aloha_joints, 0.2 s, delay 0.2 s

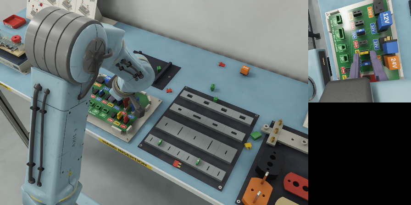R joints 10 20 17 126 36 48 -135, 443 141 52, 0 58 -81, 100 0 0, 23. Torso joints 423. Camera 12 -327 703, 55 39 -74, 53 -84 -5
[0.172, 0.343, 0.297, 2.205, 0.621, 0.843, -2.361, 0.32, 0.423]

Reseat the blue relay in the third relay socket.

[0.201, 0.329, 0.291, 2.085, 0.541, 0.992, -2.327, 0.38, 0.423]
